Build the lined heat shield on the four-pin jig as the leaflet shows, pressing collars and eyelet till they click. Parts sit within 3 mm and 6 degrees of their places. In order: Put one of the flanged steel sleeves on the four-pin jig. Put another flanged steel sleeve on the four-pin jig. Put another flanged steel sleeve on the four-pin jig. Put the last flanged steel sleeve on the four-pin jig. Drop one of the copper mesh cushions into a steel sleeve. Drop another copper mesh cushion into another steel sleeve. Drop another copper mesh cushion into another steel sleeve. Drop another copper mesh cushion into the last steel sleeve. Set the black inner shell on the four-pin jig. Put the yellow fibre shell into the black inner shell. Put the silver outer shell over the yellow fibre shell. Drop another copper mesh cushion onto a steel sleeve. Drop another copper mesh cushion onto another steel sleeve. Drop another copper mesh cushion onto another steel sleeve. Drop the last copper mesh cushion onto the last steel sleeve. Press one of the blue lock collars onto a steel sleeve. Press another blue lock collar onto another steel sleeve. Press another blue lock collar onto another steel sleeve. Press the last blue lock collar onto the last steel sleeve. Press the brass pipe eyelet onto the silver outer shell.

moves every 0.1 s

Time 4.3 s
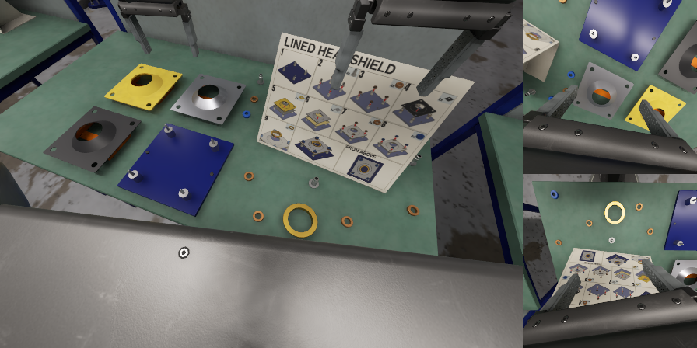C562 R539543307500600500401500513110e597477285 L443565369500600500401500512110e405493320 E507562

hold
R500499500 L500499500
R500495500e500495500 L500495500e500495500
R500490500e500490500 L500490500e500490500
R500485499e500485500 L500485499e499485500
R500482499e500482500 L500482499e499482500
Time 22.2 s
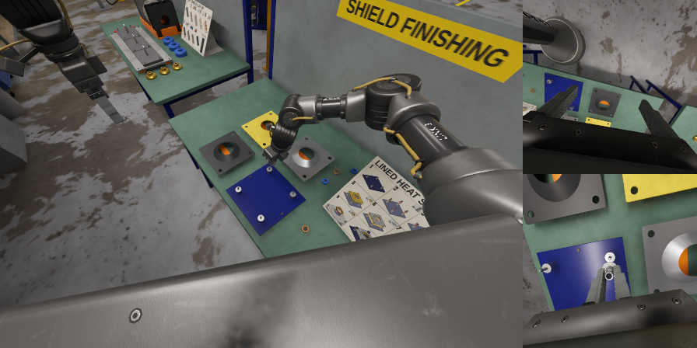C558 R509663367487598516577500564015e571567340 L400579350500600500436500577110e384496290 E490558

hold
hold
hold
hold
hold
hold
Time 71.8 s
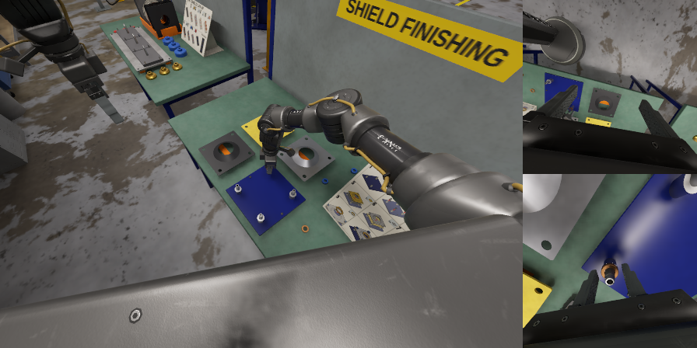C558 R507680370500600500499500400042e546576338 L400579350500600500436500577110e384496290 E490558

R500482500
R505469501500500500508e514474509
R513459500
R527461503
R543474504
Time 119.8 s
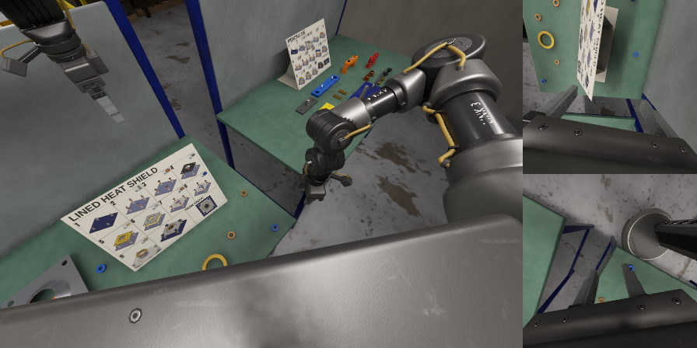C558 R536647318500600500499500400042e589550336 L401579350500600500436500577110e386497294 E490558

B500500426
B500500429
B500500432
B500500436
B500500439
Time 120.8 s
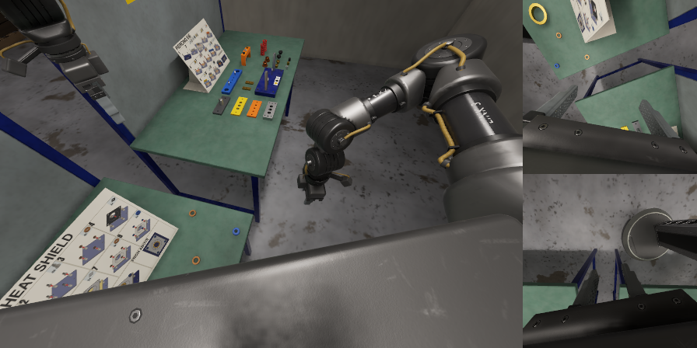C558 R536647318500600500499500400042e586550339 L401579350500600500436500577110e384497291 E490558

B500500463
R499500500 B500500467
L499500499 B500500471
B500500476
B500500481
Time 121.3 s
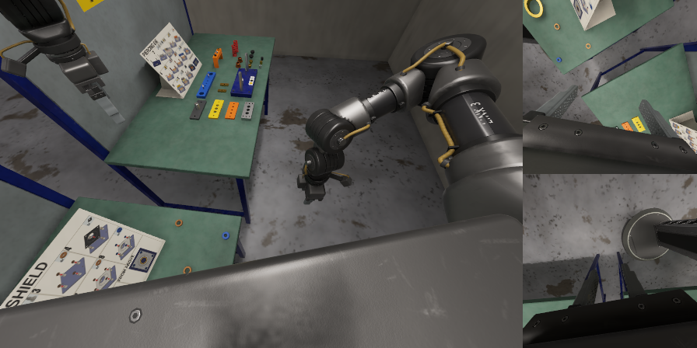C558 R536647318500600500499500400042e585550339 L400579350500600500436500577110e384497291 E490558

B500500486
L499500499 B500500491
B500500495
B497500498
B489500500
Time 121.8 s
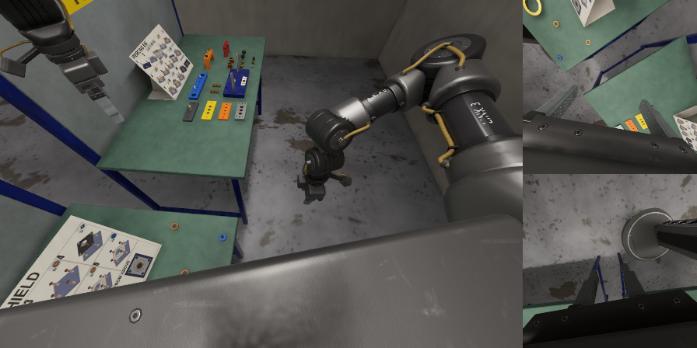C558 R536647318500600500499500400042e585550339 L400579350500600500436500577110e384497290 E490558

L500499498 B477499501
R500498497 B466499500
B456500498
L501496493 B448500497
B442500500
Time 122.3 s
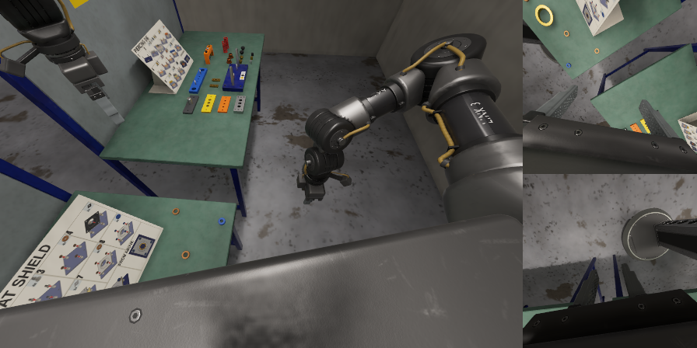C558 R536647319500600500499500400042e586549339 L400579350500600500436500577110e384497291 E490558

B436500500
B433500499
B434500500
B435500500
B440500500
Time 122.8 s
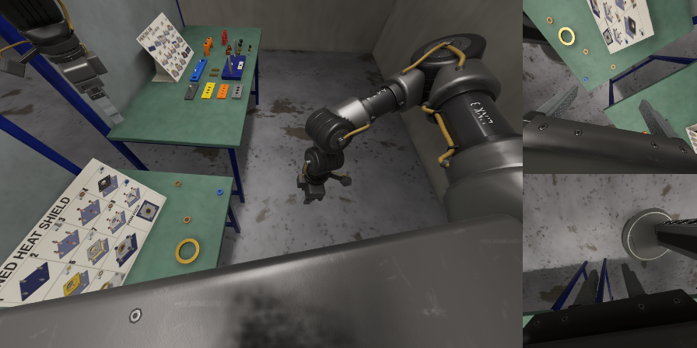C558 R536647319500600500499500400042e585550340 L400579350500600500436500577110e383497291 E490558

B444500499
B452500499
B461500499
B472500500
B483500500
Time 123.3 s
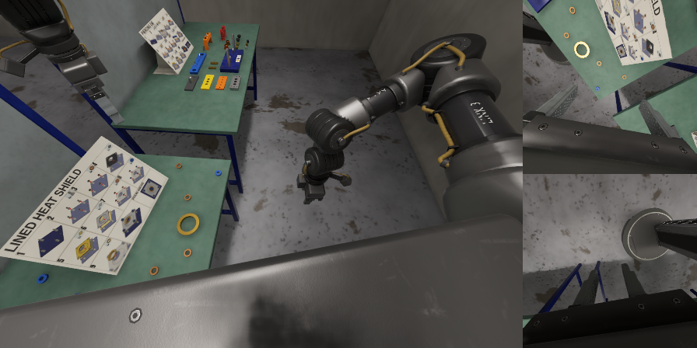C558 R536646319500600501499501400042e585550341 L400579350500600500436500577110e383497292 E490558

B494500501
B500500506
B501500515
B500500525
L498499497 B500500533
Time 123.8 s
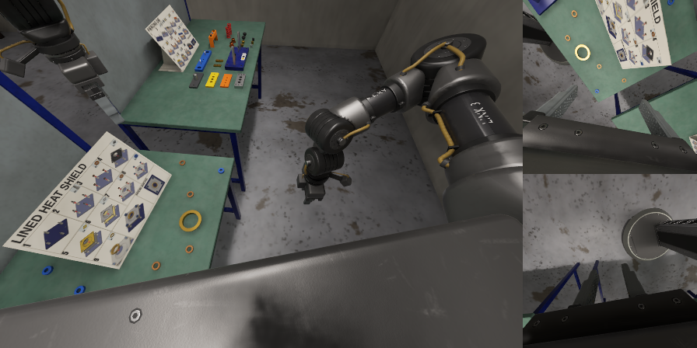C558 R535647318500600500499500400042e585549338 L400579350500600500436500577110e383496289 E490558

B500500541
R498499498 L498499497 B500500548
B500500555
B500500561
B500500567
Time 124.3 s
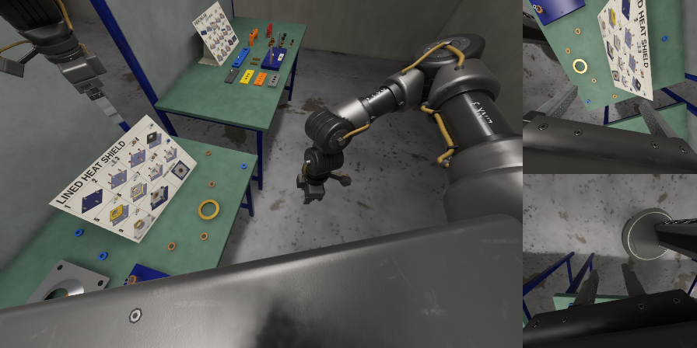C558 R535647318500600500499500400042e585549339 L400579350500600500436500577110e383496290 E490558

L499500498 B500500572
R499499499500499500500 B500500576
B500500579
B500500580
B500500583
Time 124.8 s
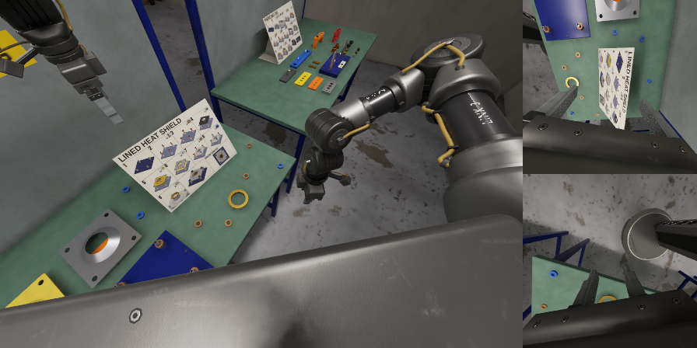C558 R535647319500600500500500400042e585549339 L400579350500600500436500577110e383497290 E490558

B500499582
R500500499 L500499499 B500499581
B500499582
B501499577
B501499575
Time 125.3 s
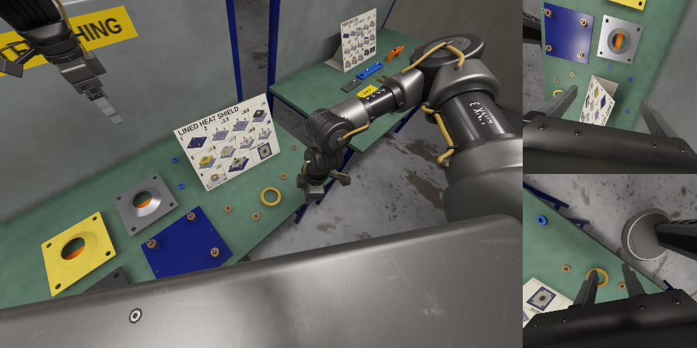C558 R535647319500600500500500400042e585550339 L400579350500600500436500577110e383496290 E490558

B500499570
B500499565
B500499558
B500499552
L501500500 B500499545
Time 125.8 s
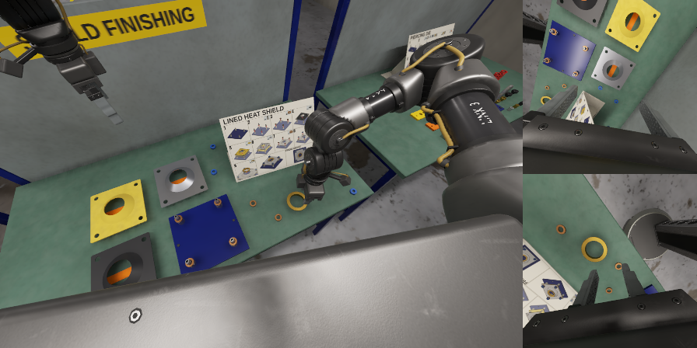C558 R535647319500600500500500400042e585550339 L400579350500600500436500577110e383497290 E490558

R501500500 L502500501 B500499537
R502500500 B500499529
B501499520
R502500500500501500500 B501499512
L502499501
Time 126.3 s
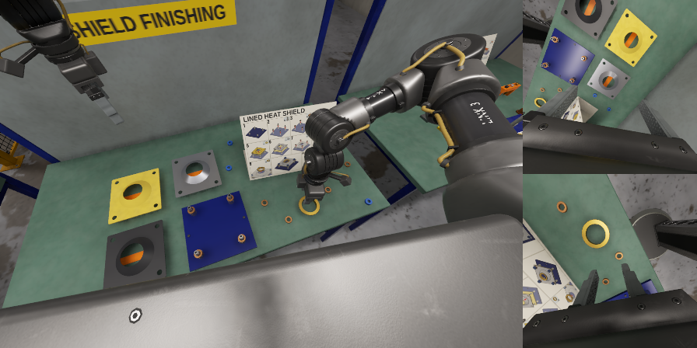C558 R536647319500600500499500400042e586550339 L400579350500600500436500577110e383497291 E490558

R501500500
hold
hold
hold
hold
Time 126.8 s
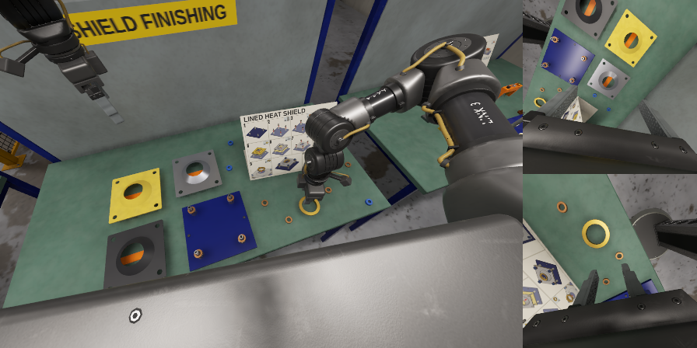C558 R536647319500600500499500400042e585550339 L400579350500600500436500577110e383497291 E490558

L505508496500503500460 B500500500
L511516491500507500460
L517527485500511500460
L522535480500514500460
L525541478500516500460e487524507
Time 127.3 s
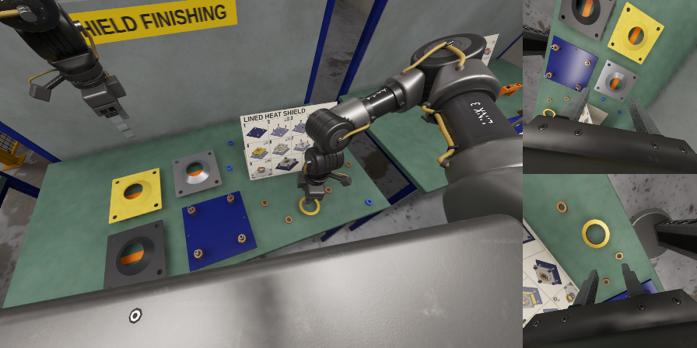C558 R536647319500600500499500400042e585550339 L408591343499600500450500587063e380500291 E490558

L526541478500516500465
L526541478500516499500
L526541478500517499500
L526541477500517500500
L526540477500516500500
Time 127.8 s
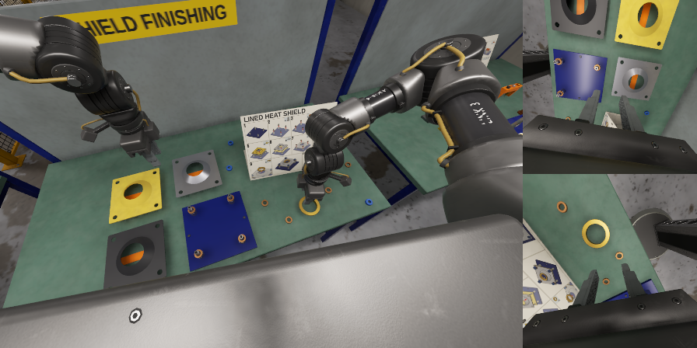C558 R536647319500600500499500400042e585550339 L421612332499600500477500597035e379513297 E490558

L527540478500516500500e512521518
L526541478500517500500e515523519
L526541478500516500500e517525520
L526541478500516499500e519530520
L526541478500517499500e517537519
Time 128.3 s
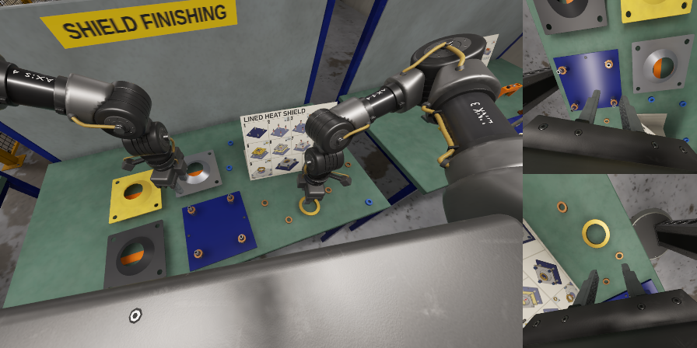C558 R536647319500600500499500400042e585550339 L434634321500600500506500600035e386525307 E490558

L526541477500517500500e514545517
L525540477500516500500e519543516
L526540478500516500500
L526540479500516500500
L525538479500515500500
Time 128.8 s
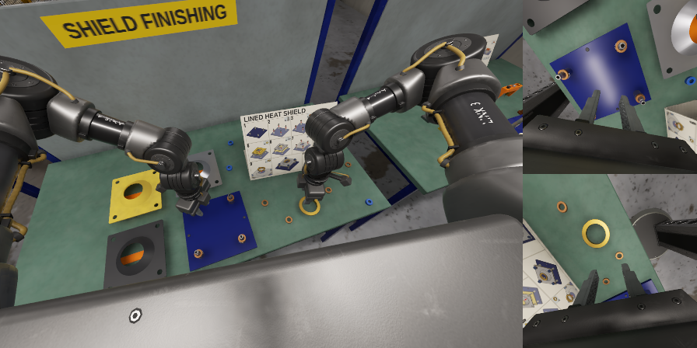C558 R536647319500600500499500400042e585549339 L447654309500600500535500594035e398546315 E490558

L519529484500512500500
L513521488500509499500
L506511494
L502504497
hold
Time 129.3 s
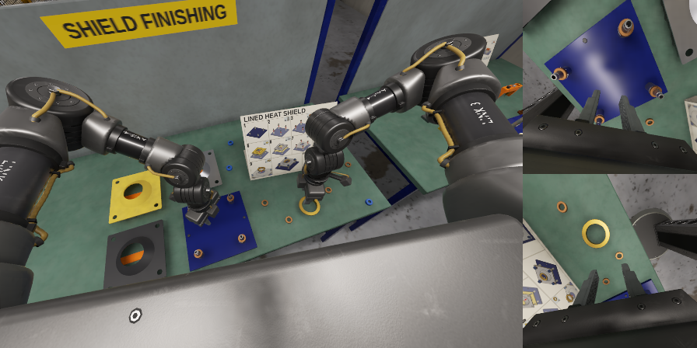C558 R536647319500600500499500400042e585549339 L452662305500600500544500590035e404556317 E490558

hold
hold
hold
L500500500
hold
hold
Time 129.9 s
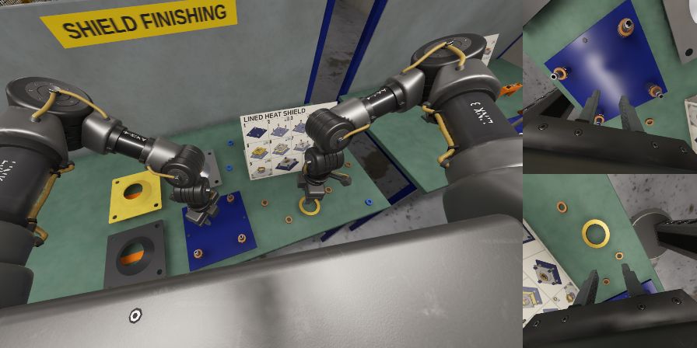C558 R536647319500600500499500400042e585549339 L452662305500600500544500590035e404556317 E490558

L490500496e489505495
L479501492e474508490
L464502486500500500500e459508483
L453502482e450509475
L447502480e442509467
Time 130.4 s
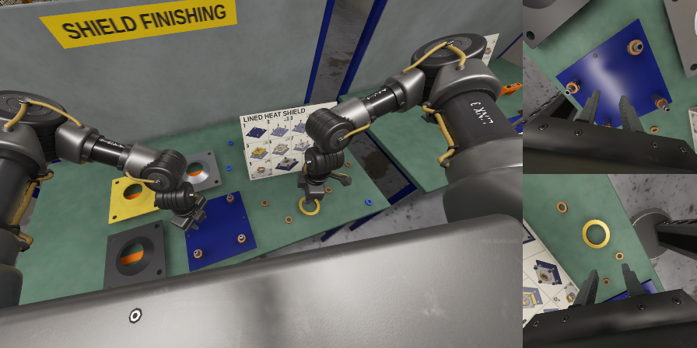C558 R536647319500600500499500400042e585549339 L439662300500600500544500590035e389559311 E490558

L448502480e442507462
L448502480e444506456
L449502480e445506450
L448502480e450503446
L448502481
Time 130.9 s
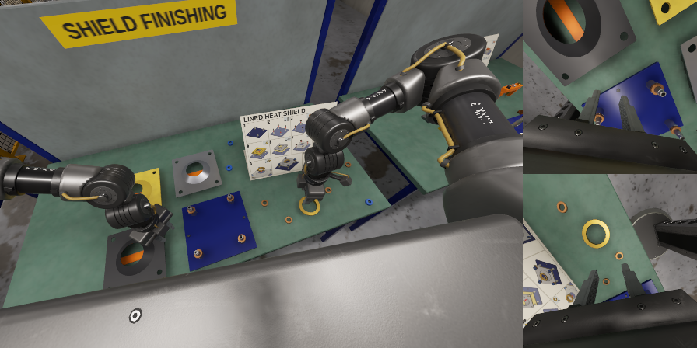C558 R536647319500600500499500400042e585550339 L412663291500600500544500590035e360562287 E490558

L448502481
L448502480e463498436
L449502480e469497436
L451501481e476495440
L461501486e485494456
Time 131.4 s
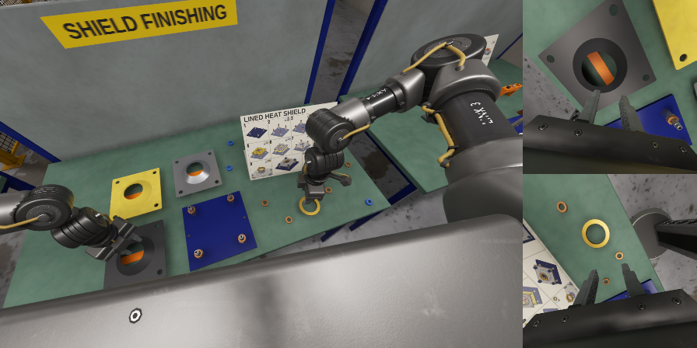C558 R536647319500600500499500400042e586550339 L386664281500600500544500590035e342560257 E490558

L473501490500501501500
L486500496
L495500499
hold
hold
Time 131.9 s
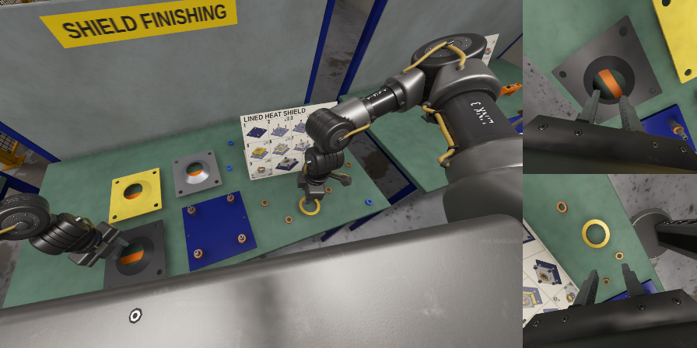C558 R536647319500600500499500400042e585549339 L379665279499600500545500589035e340558249 E490558

hold
hold
hold
hold
L501511499
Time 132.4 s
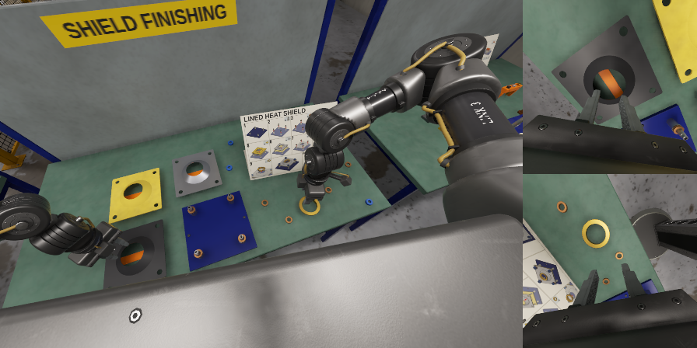C558 R536647319500600500499500400042e585549339 L379665279499600500545500589035e340558249 E490558

L501523498500499499500
L501531497
L500532498
L501529499
L500523500
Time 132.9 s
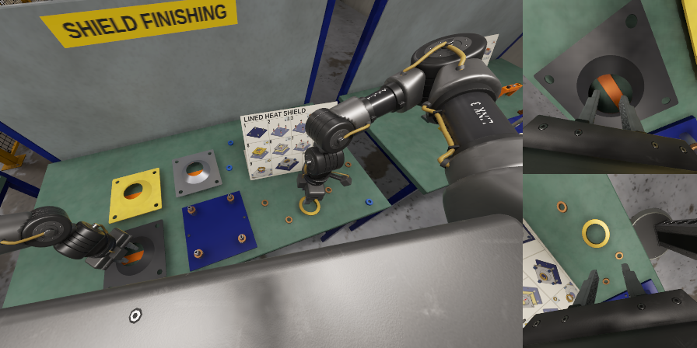C558 R536647319500600500499500400042e586549339 L379679278500600500544500590035e342566252 E490558

L501513500
L500505499500499500528
hold
L500499500501500500500
hold
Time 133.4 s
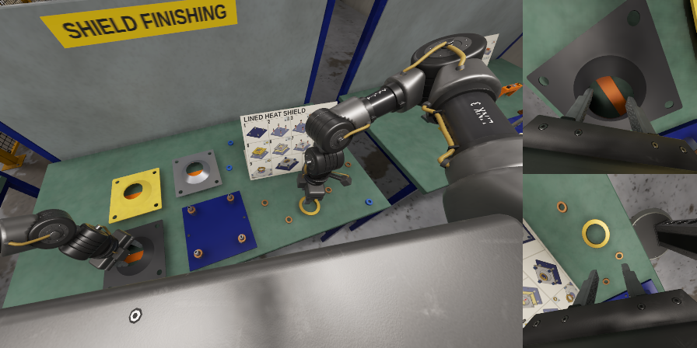C558 R536647319500600500499500400042e585549339 L379682278500600500544500590059e342568253 E490558

hold
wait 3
L500498500
L500488500
L502476500e496485496
L509463504
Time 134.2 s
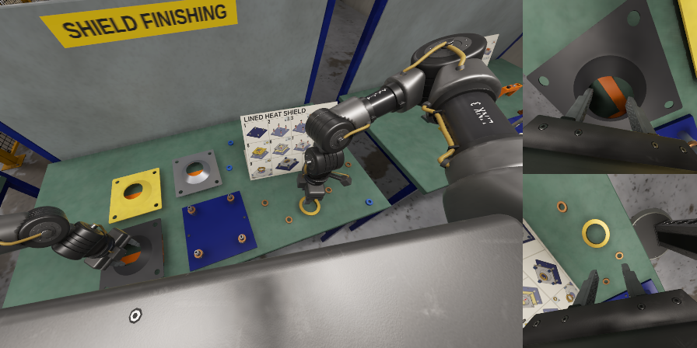C558 R536647319500600500499500400042e586549339 L380676278500600501544499590059e342565252 E490558

L520457508
L532459514
L541467518
L547475522e522494556
L550481523e530495563
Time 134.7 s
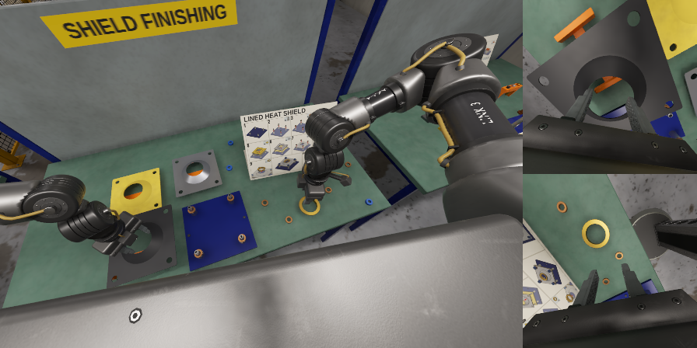C558 R536647319500600500499500400042e586549339 L396660285500600501544499590059e346559266 E490558

L552488523
L554494522
L553499521
L554502521
L554505519e552507546
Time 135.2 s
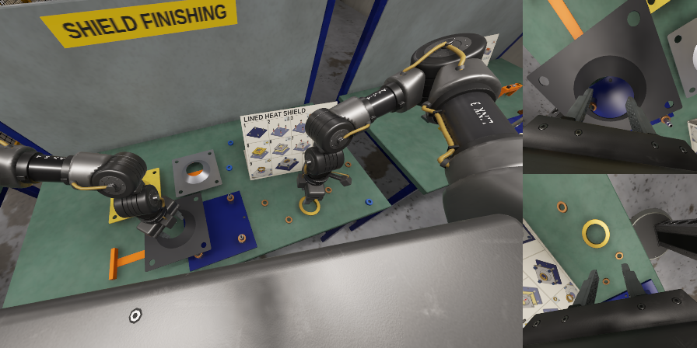C558 R536647319500600500499500400042e585549339 L425658297500600500544500590059e368561296 E490558

L554507518
L553508517
L552507516
L541505512
L528503509
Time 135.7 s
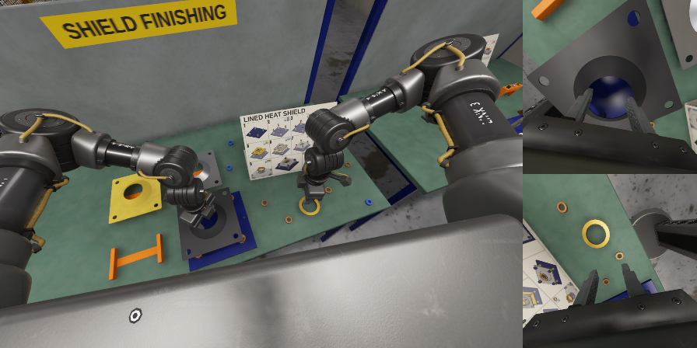C558 R536647318500600500499500400042e585550339 L448661304500600500544500590059e394567311 E490558

L514502505
hold
L501500500
hold
hold
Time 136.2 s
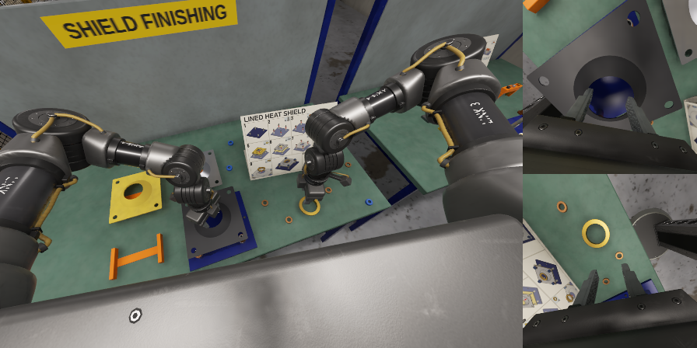C558 R536647319500600500499500400042e586550339 L452662305500600500544499590059e398568313 E490558

hold
hold
hold
L499506499
L499512498500499500500
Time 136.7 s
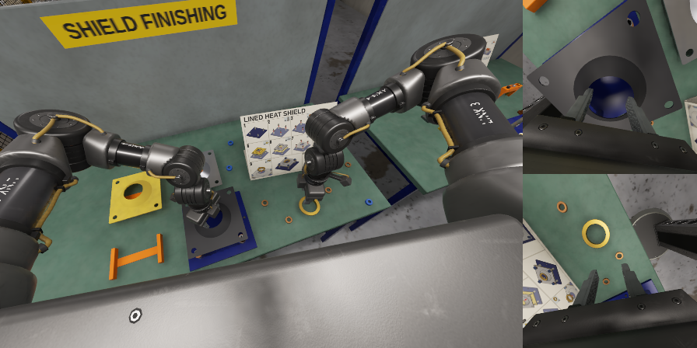C558 R536647319500600500499500400042e585550339 L452664305500600500544499590059e398568313 E490558

L499515498
L499513500
L500511500e501506499
L500507500e501502500
L500504500
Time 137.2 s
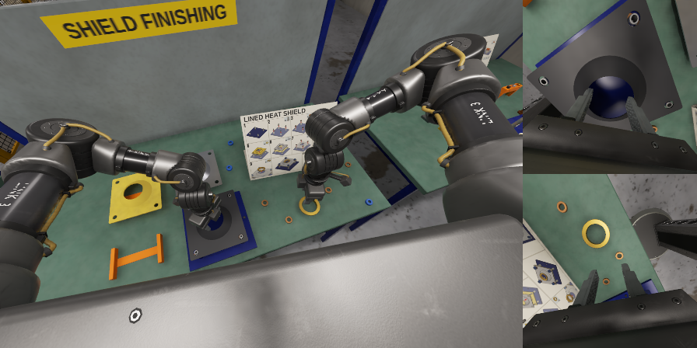C558 R536647319500600500499500400042e585550339 L452670305500600500543500590059e398573312 E490558

hold
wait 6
L501500500
L501503500
L501505499
L500507499
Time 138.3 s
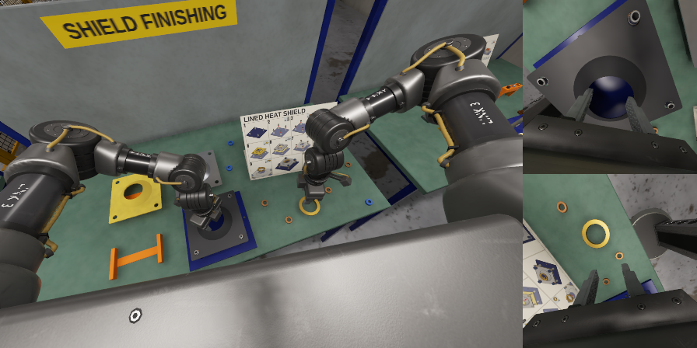C558 R536647319500600500499500400042e585550339 L452671305500600500543499590059e398574311 E490558

L500507500
L499507500
L500506500
L500505499
hold
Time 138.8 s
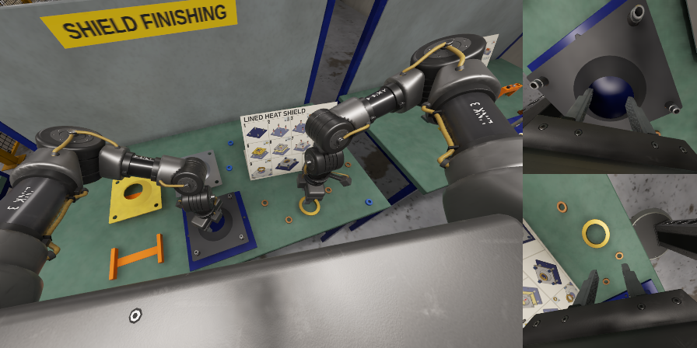C558 R536647319500600500499500400042e585550339 L452675305500600500543500590059e398577311 E490558

L500500500
L500500500500499500500
L500500500500499500490
L500500500500500500490
L500500500500500500490
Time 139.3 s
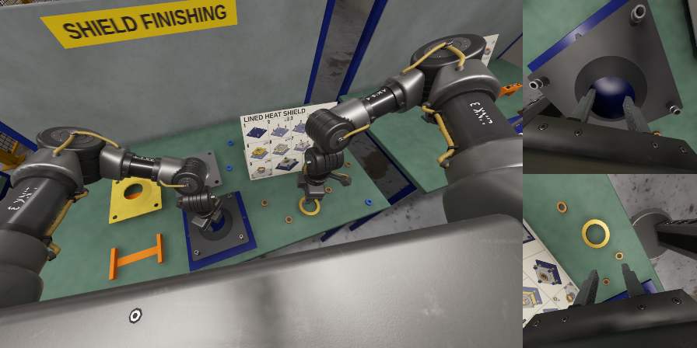C558 R536647319500600500499500400042e585550339 L452675305500600500543500590049e398577311 E490558

L500500500500500500492
hold
hold
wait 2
L500499500
L500496500
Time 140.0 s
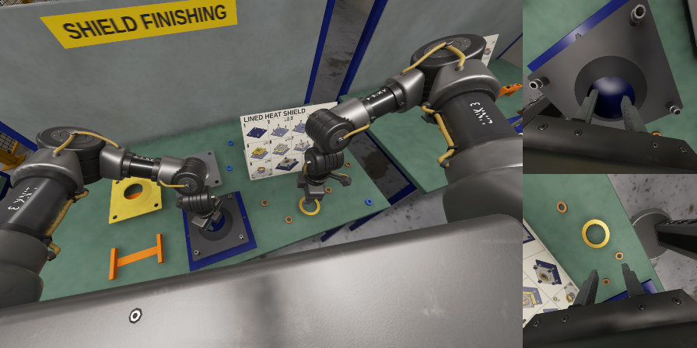C558 R536647319500600500499500400042e585550339 L452675305500600500543500590042e398577311 E490558

L500488500
L497479501500500500493
L485473505
L472474511
L459483515
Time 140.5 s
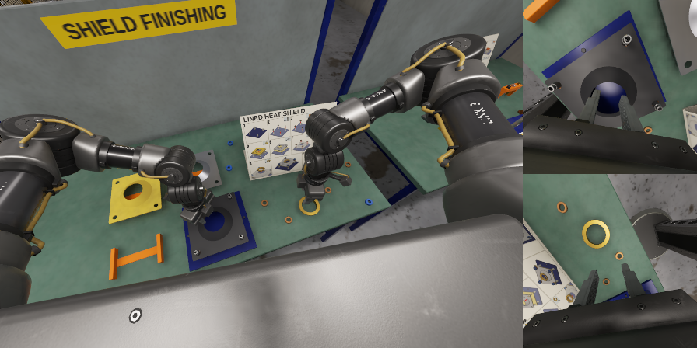C558 R535647319500600500499500400042e585550339 L446665307500600500543500590035e392569310 E490558

L452494518e459484481
L448500519e460487478
L448500520e463488477
L450500519500501500500e465490476
L450500520e471491478
